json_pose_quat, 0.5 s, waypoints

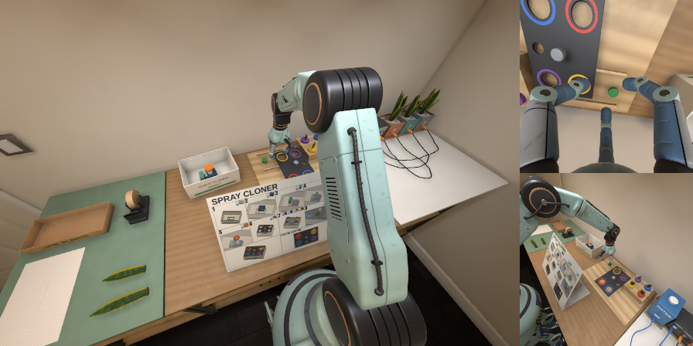R 594 -79 137, 5 0 -100, 32 95 1, 54, tips 0 -35 146, 30 17 146, -30 17 146. Base. Head -18 50. Camera 41 186 709, 61 -20 -77, -31 -95 0
{"arm": {"position": [0.594, -0.079, 0.137], "rotation": [0.024, 0.165, 0.986, 0.002], "gripper": 0.054, "thumb": [0.000, -0.035, 0.146], "index": [0.030, 0.017, 0.146], "middle": [-0.030, 0.017, 0.146]}, "base": [0.000, 0.000, 0.000], "head": [-0.316, 0.873]}

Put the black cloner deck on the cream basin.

{"arm": {"position": [0.576, -0.183, 0.108], "rotation": [0.029, 0.143, 0.989, 0.000], "thumb": [0.000, -0.034, 0.146], "index": [0.029, 0.017, 0.146], "middle": [-0.031, 0.017, 0.146]}, "head": [-0.313, 0.872]}
